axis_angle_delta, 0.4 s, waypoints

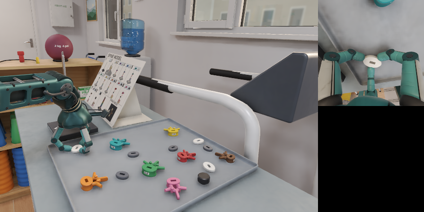R 427 222 863, 0 0 -100, -71 -71 0, 34, tips 0 -25 136, 22 13 136, -22 13 136. Base. Camera 272 -439 1231, 55 77 -31, 82 -57 4

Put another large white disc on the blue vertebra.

position: 0.0 0.0 0.7; rotation: -0.04 0.09 1.00 0.5; gripper: 3.0; thumb: 0.0 0.1 0.0; index: -0.3 -0.2 -0.2; middle: 0.3 -0.2 -0.2
base: 0.0 0.0 0.0
